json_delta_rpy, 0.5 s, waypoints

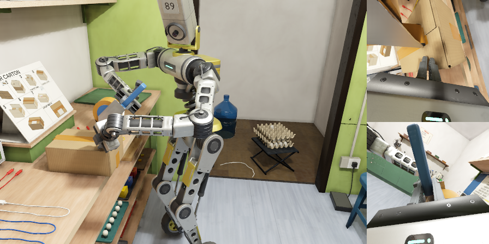R 385 164 281, 41 89 19, 58 -42 70, 22. L 500 169 132, 13 -73 -67, -20 64 -74, 6. Base. Camera 733 1264 675, -45 -81 -38, -88 48 1

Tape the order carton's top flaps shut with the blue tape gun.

{"right": {"position": {"x": -39.6, "y": 29.2, "z": -10.6}, "rotation": {"roll": -2.0, "pitch": -2.8, "yaw": 0.3}, "grip": 0.00}, "left": {"position": {"x": 0.0, "y": -1.0, "z": -5.9}, "rotation": {"roll": 0.4, "pitch": 0.3, "yaw": -0.1}, "grip": 0.08}}
